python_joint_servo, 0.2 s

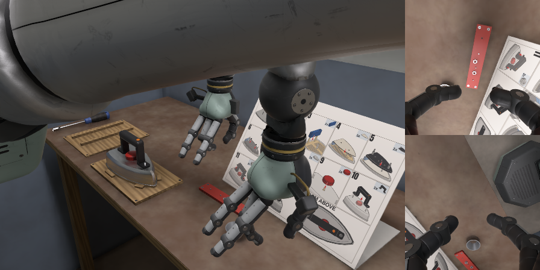R joints 126 63 -133 134 -72 4 1, 381 -312 177, 0 0 -100, -90 43 0, 36, tips 0 -28 145, 23 102 130, 0 26 146, -23 102 129. L joints 103 5 -111 84 -71 15 -3, 534 -16 164, -1 0 -100, 99 12 -1, 32, tips 0 29 129, 23 -103 129, 0 -20 131, -23 -103 129. Torso joints 773. Base. Camera 23 -562 550, 58 69 -43, 76 -65 -1
right.servo_j([2.198, 1.099, -2.325, 2.338, -1.253, 0.065, 0.015])
right.gripper.move(0.036)
right.move_thumb(0.000, -0.028, 0.145)
right.move_index(0.023, 0.102, 0.130)
right.move_middle(0.000, 0.026, 0.146)
right.move_ring(-0.023, 0.102, 0.129)
left.servo_j([1.799, 0.080, -1.946, 1.475, -1.234, 0.265, -0.051])
left.gripper.move(0.032)
left.move_thumb(0.000, 0.029, 0.129)
left.move_index(0.023, -0.103, 0.129)
left.move_middle(0.000, -0.020, 0.131)
left.move_ring(-0.023, -0.103, 0.129)
torso.move(0.773)
base.move(0.000, 0.000, 0.000)

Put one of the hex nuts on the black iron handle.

right.servo_j([2.195, 1.097, -2.325, 2.339, -1.251, 0.064, 0.017])
right.move_index(0.023, 0.102, 0.129)
right.move_ring(-0.023, 0.103, 0.129)
left.servo_j([1.733, 0.012, -2.006, 1.379, -1.172, 0.233, -0.061])
left.gripper.move(0.025)
left.move_thumb(0.000, 0.023, 0.129)
